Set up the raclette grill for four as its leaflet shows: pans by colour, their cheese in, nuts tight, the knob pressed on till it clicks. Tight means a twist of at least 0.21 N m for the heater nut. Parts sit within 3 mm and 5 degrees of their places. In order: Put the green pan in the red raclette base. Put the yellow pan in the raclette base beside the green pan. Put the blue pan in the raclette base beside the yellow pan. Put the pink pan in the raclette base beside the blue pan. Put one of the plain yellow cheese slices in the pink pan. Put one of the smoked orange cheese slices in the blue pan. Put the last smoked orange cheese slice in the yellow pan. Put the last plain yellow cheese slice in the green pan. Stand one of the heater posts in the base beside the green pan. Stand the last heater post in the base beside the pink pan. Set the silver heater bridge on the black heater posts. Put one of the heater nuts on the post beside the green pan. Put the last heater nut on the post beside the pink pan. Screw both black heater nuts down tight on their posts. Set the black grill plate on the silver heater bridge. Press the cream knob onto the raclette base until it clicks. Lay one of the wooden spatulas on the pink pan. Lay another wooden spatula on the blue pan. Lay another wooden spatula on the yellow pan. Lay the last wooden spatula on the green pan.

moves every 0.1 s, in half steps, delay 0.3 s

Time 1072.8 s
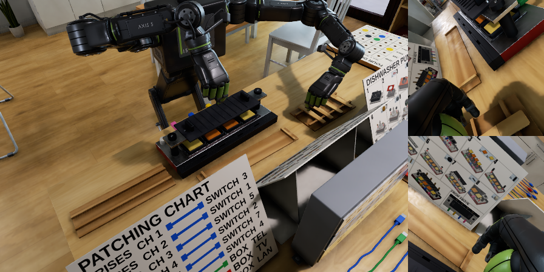C545 R500623413487598517560522423018t515524624i515570625m507543574r490540566l479539559e412587434 L591676461500600500582500557018t515477624i515431625m506457573r490460565l479461558e600623546

R521484494t500502500i500497500m500500499r500500499l501500500
R502492499t500501500i500498500m500500501r500500501l500500501
Rt500502500i500497500m500500499r500500499l500500499
Rm500500501r500500501l500500501
Ri499501500 L499502502
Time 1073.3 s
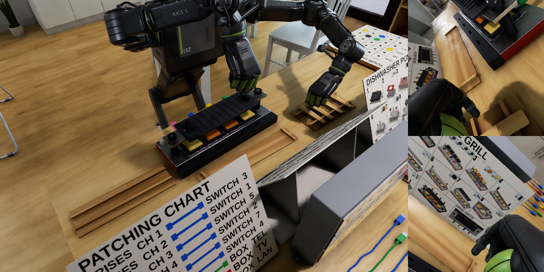C545 R515614411480595525558532425013t515526624i516567625m506543573r490540565l479539559e438582436 L591676461500600500582500557019t515477625i515430625m506457574r490460566l479461559e600623546

L501526502
L502546501500502500500
L501546502e498514492
L496532501e498506494
L496514501
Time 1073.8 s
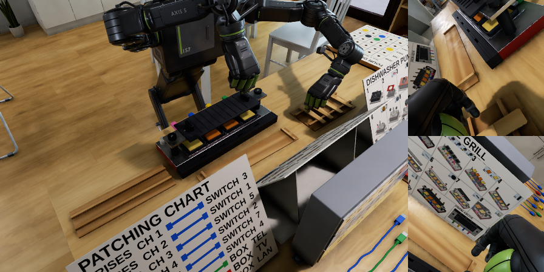C545 R515614411481595525558531425012t516528624i515566625m506543574r490540566l479539560e438582436 L591680462500600500582500557019t515477625i515429625m506457574r490460566l479461559e600624546

hold
L496498501
hold
hold
hold
L499496502
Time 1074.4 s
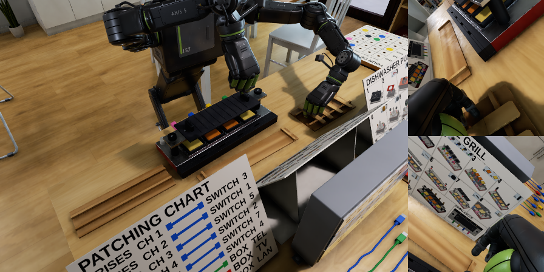C545 R514614411481595525558531425012t516528624i515567625m506543574r490540566l479539560e438581436 L591686462500600500583500556019t515477625i515429625m506457574r490460566l479461559e600626545

L500494506t500494500i500505500
Li500509500
Lt500494500i500504500
Lt500495500i500505500
Lt500497499i500502499r500500499
Lt500494498i501507498m500500497r500500497l500500498
hold
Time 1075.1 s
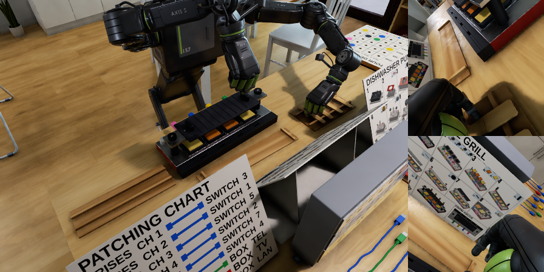C545 R515614411481595525558531425012t516528624i515567625m506543574r490540566l479539560e438581436 L592686462500600500583500556011t515472625i515435625m506457574r490460566l479461559e600626546

Lt500493498i501507498m500500497r500500497l501500497
Lm500500497r500500497
Lm500500497r500500497l501499498
Lm500500497r500500497l500500498
L496494501
